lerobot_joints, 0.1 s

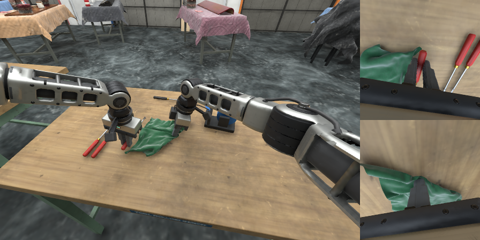R joints 73 0 -84 44 89 -73 -52, 538 43 866, -6 28 -96, -100 -6 4, 0. L joints 98 37 -121 95 89 -68 43, 467 215 885, 3 12 -99, 23 97 12, 13. Torso joints 443. Base. Camera 122 4 1322, 73 3 -68, 5 -100 0
{"right_j1.pos": 73.0, "right_j2.pos": -0.3, "right_j3.pos": -84.3, "right_j4.pos": 43.8, "right_j5.pos": 88.7, "right_j6.pos": -73.2, "right_j7.pos": -52.0, "right_grip.pos": 0, "left_j1.pos": 97.9, "left_j2.pos": 37.3, "left_j3.pos": -121.3, "left_j4.pos": 94.6, "left_j5.pos": 89.1, "left_j6.pos": -67.9, "left_j7.pos": 43.2, "left_grip.pos": 12, "t1.pos": 442.7, "forward.pos": 0.0, "left.pos": 0.0, "turn_left.pos": 0.0}

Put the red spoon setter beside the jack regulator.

{"right_j1.pos": 72.5, "right_j2.pos": -0.8, "right_j3.pos": -84.5, "right_j4.pos": 42.6, "right_j5.pos": 88.7, "right_j6.pos": -73.1, "right_j7.pos": -52.6, "right_grip.pos": 0, "left_j1.pos": 97.9, "left_j2.pos": 37.8, "left_j3.pos": -121.3, "left_j4.pos": 94.5, "left_j5.pos": 89.2, "left_j6.pos": -68.0, "left_j7.pos": 42.6, "left_grip.pos": 6, "t1.pos": 442.3, "forward.pos": -0.1, "left.pos": 0.1, "turn_left.pos": 0.0}
